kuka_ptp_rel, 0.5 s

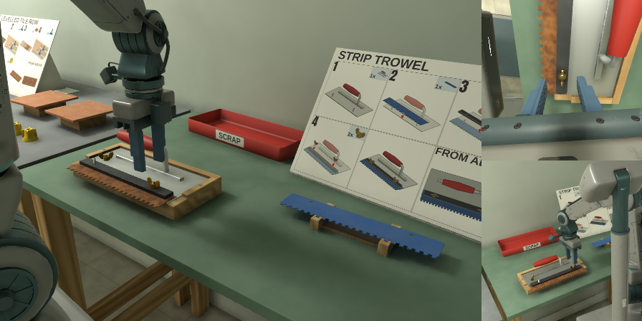R joints 9 -1 32 125 1 55 100, 374 137 98, 0 0 -100, 98 21 0, 42. Torso joints 380. Base. Camera -32 -436 396, 69 60 -40, 66 -75 1

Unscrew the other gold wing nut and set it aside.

PTP_REL {A1 0.27, A2 -0.06, A3 -0.44, A4 0.21, A5 0.15, A6 -0.22, A7 3.97}
